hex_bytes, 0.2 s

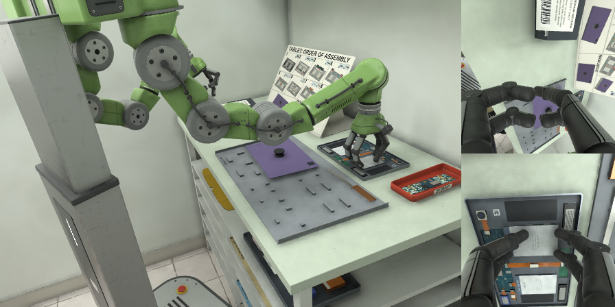R 346 516 897, 0 100 0, -95 0 -31, 36, tips 18 -20 143, 18 31 146, -18 32 146, -18 -50 147. L -113 362 1244, 49 87 -1, 86 -48 19, 0, tips 0 0 147, 18 -11 108, -18 -11 108, -18 11 109. Base. Camera 540, -6 45 89, 99 12 0

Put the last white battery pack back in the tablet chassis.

80380C808800800800D56800800800800800800800800800800800800800800800800800800FFF800800800800800800800800800800800800800800800
